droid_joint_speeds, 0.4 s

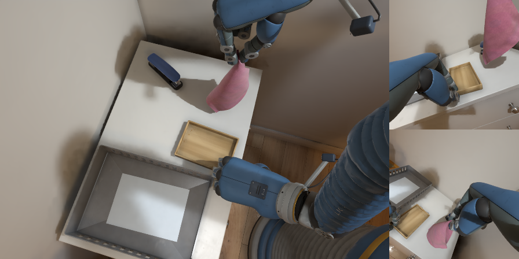R joints 128 -3 43 77 -29 -27 -9, 729 160 294, 0 -1 -100, 60 80 -1, 0, tips 26 61 198, 35 84 201, 11 72 101, -19 69 90. L joints 119 -10 14 135 45 68 26, 539 259 32, 32 -1 -95, -66 -72 -22, 0, tips 26 -61 198, 30 -88 200, 11 -71 108, -19 -67 96. Torso joints 305. Camera 469 417 817, 27 -15 -95, -49 -87 0

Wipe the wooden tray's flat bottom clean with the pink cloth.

[0.00, 0.00, 0.00, 0.00, 0.00, 0.00, 0.00, 1.00, 0.000, 0.000, 0.000, 0.000, 0.000, 0.000, 0.000, 0.000, 0.000, 0.000, 0.000, 0.000, 0.00, 0.00, 0.00, 0.00, 0.00, 0.00, 0.00, 1.00, 0.000, 0.000, 0.000, 0.000, 0.000, 0.000, 0.000, 0.000, 0.000, 0.000, 0.000, 0.000, 0.000]
